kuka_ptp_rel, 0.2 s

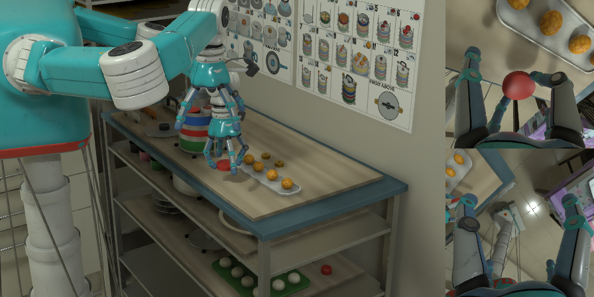R joints 68 83 -50 123 -77 97 33, 366 -333 289, 0 0 -100, -92 -40 0, 126, tips 0 -83 117, 83 0 117, 0 83 117, -83 0 117. L joints 79 1 -78 54 -99 74 65, 463 -91 67, 0 -12 -99, 100 -3 0, 48, tips 0 31 123, 80 0 120, 0 -31 123, -78 0 120. Torso joints 509. Base. Camera 63 -1543 750, 24 89 -39, 96 -27 -2

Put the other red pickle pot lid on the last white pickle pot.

R: PTP_REL {A1 0.03, A2 -0.05, A3 -0.01, A4 -0.01, A5 -0.01, A6 0.03, A7 0.03}
L: PTP_REL {A1 2.53, A2 2.71, A3 1.69, A4 3.40, A5 2.33, A6 3.55, A7 -1.01}
L: GRIP(33.7)
L: SET_index({index_x -1.2, index_y 0.0, index_z 0.5})
L: SET_ring({ring_x 1.3, ring_y 0.0, ring_z 0.9})
